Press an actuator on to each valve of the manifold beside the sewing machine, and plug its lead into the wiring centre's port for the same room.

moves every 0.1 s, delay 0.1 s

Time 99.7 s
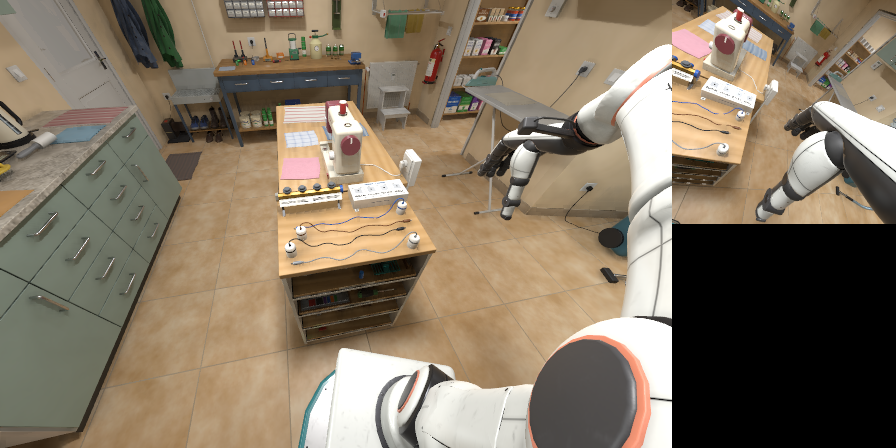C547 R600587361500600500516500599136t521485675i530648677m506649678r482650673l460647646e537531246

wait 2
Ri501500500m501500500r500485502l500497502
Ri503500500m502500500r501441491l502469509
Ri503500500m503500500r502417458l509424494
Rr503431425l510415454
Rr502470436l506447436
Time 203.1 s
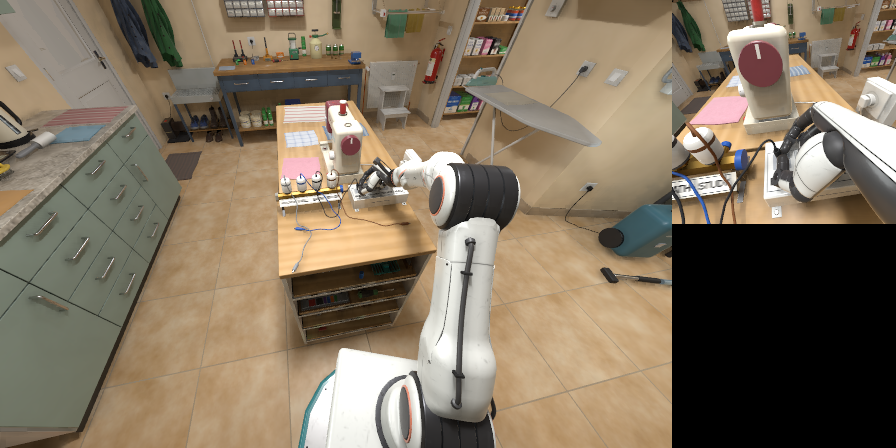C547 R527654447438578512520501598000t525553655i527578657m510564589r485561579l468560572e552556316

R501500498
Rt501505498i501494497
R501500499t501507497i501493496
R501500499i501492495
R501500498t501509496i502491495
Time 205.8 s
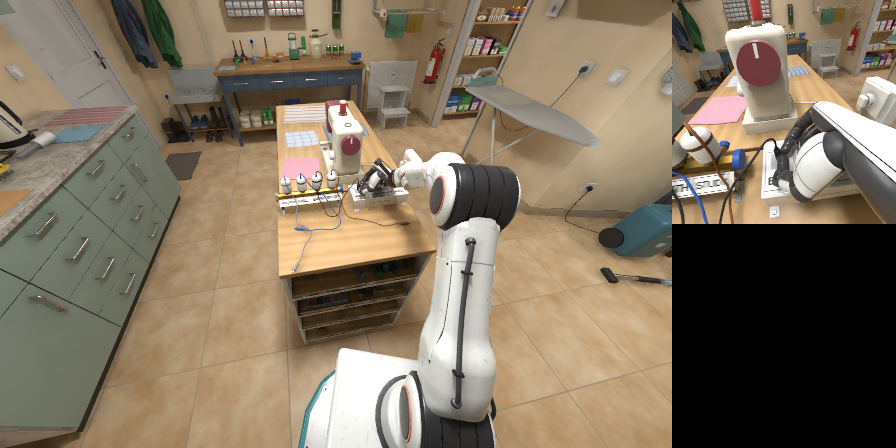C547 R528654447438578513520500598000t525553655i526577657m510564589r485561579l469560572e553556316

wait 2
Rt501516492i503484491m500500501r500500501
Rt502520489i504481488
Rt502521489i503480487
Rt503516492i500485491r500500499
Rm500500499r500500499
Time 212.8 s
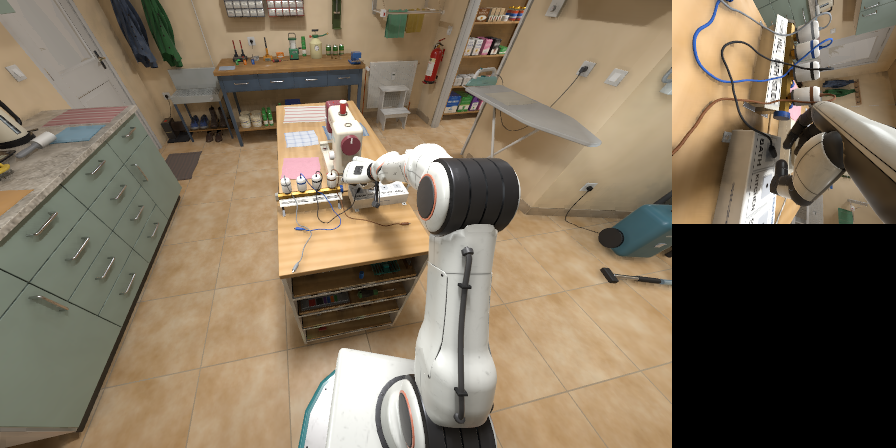C547 R527650448526577559409500540011t524544655i525590657m509562605r486558594l470555584e544549309

R499503497499496501500
R499504497499495501500
R500504497500496501500
R500504498
R500504499
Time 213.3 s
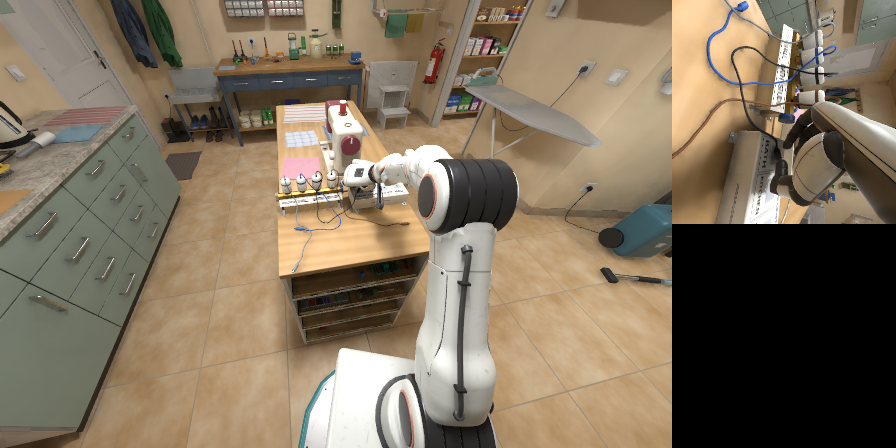C547 R526653447521577560406499534011t524544655i525590657m509562606r486558594l470555584e545550310

hold
hold
R500500499500501499500t500503500i500497500
R500500499500502499500t500502499i500498499m500500499r500500499
R499499498500504499500t500507497i501493497m500500496r500500497l500501497
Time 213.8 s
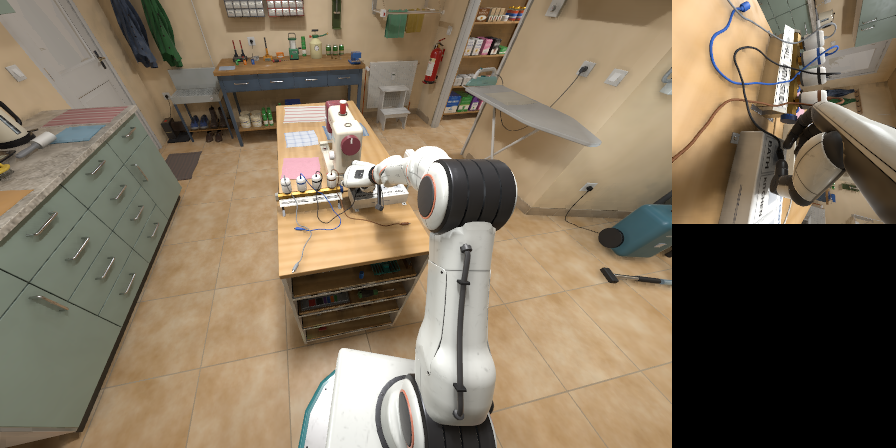C547 R526654447521577560406499534010t524544655i525589657m509562605r486558594l470555584e545550311

R499499498500506499500t501511496i502489495m500499495r500500496l501500496
R499499498501506499500t500499501i500500501m500500502r500499501l500500501
R500500498501506499500t500498501i500501501m500500503r500500502l500500502
R501500498501505500500t500494503i499506504r500500503
R500499499500503500500t500498501i499504502m500501501r500500501l500500501
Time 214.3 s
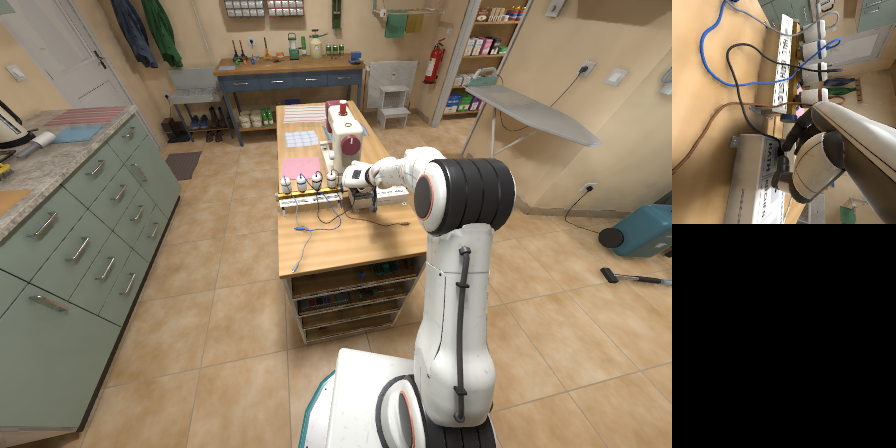C547 R526654446527577558410500543003t525549653i526584655m509561604r486557593l470555584e543549309

R500499499500501499500
Rm500500501
Ri500499499
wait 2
R501500499
hold
R501501499
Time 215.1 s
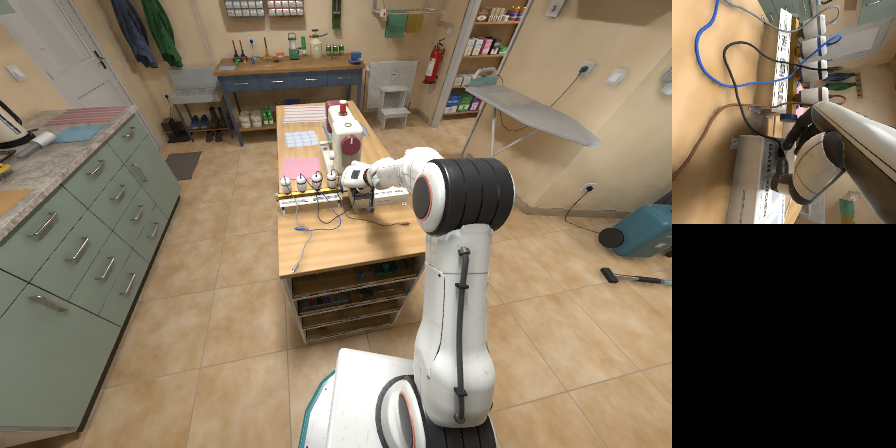C547 R526654446529577557411500546006t525547654i525587656m509562606r486557594l470555584e542549309

hold
R501499499500500500500i500499500
hold
hold
R500499499
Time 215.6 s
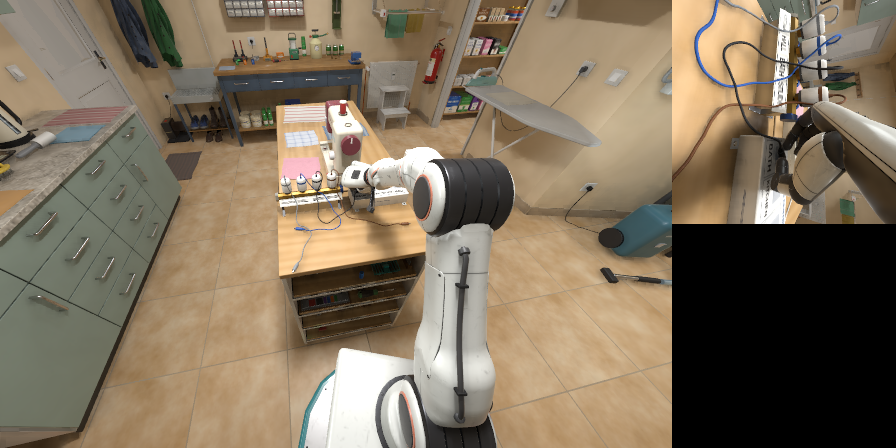C547 R526655446529577557411499546006t525547654i525587657m509562605r486557594l470555584e543549309

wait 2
Ri500498500
Rt500504500i501495500
hold
Rt500504500i501495500
Rt500503500i501495500
Rt500503500i501495500
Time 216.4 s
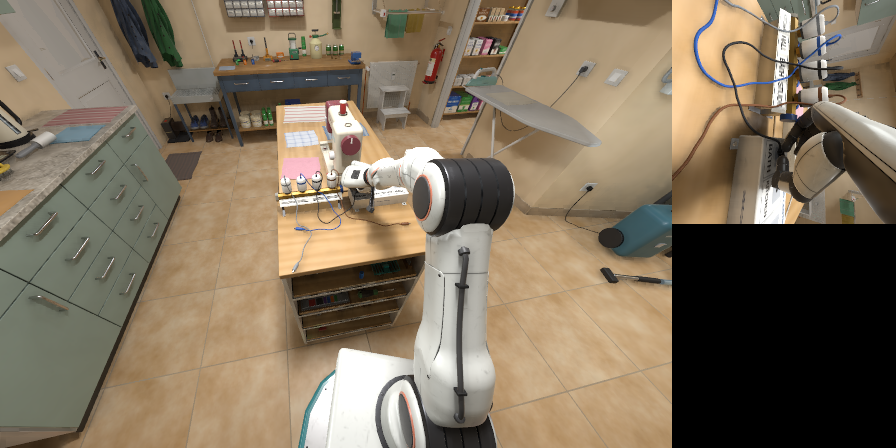C547 R526654446529577557411499546000t525551654i526581657m509562605r486557594l470555584e542549309

Rt500503500i500499500
Rt500500499i500499498m500500499r500500499
Rt500501499i500498498m500500496r500500496l501501497
Rm500499495l501501496
Rt500503499i500497500m500500495r500500496
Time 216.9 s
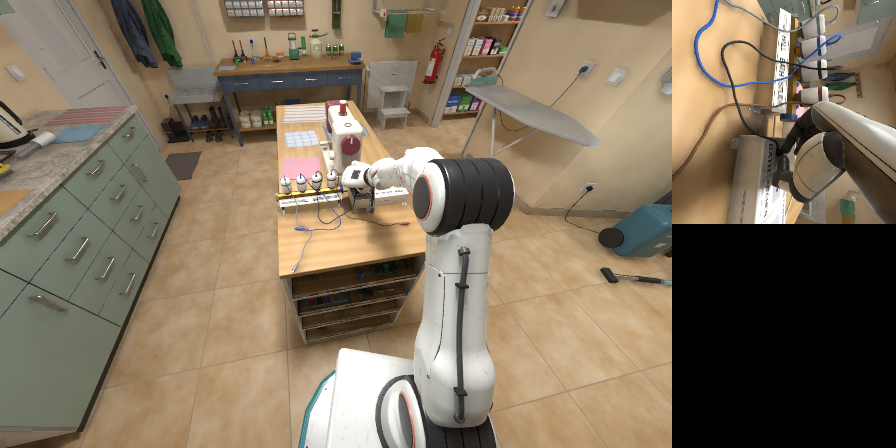C547 R526655446529577557411499546000t524552654i526579656m509562603r486557592l470556583e542549309

Rm500500495r500500496l500500497
Rm500500496r500500496l500500497
Rt501503499m500500496r500501496l500501497
R501500499m500501497l500501497
hold
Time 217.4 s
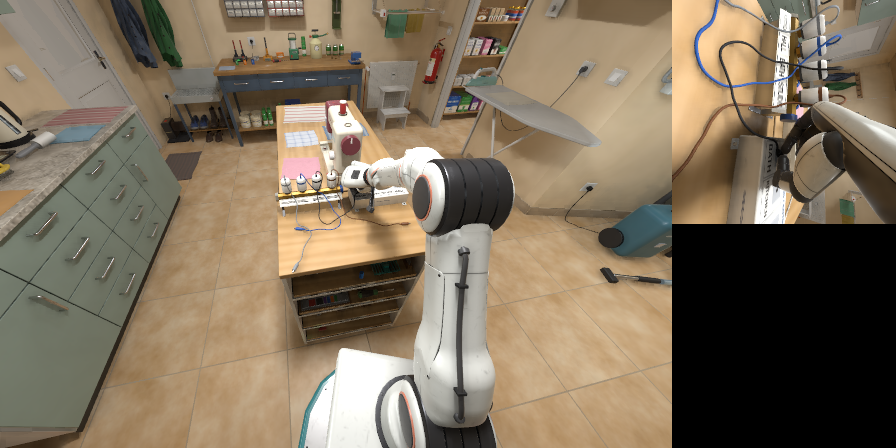C547 R526655446529577557411499546000t524552654i526578657m509561596r486557586l470557578e542549309

Rr499502498
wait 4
R501499499
hold
hold
R501498499499501500500
R502496499499501501500r500500501
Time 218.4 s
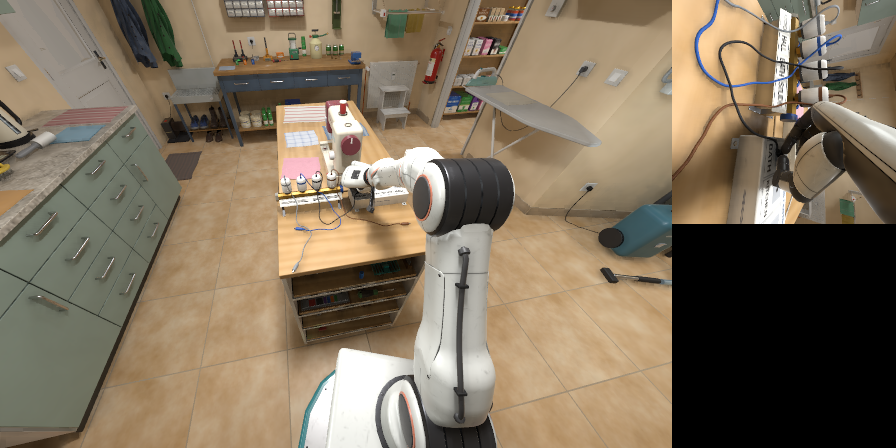C547 R526655446529577557411500546000t524552655i526578657m509563594r485559584l469557576e542549309

R502494500498502502500m500500501l501500501
R503491500496503502500t500502499
R502490500495503502500m500500502r500500501
R503489500495504502500
R503490500495505501500
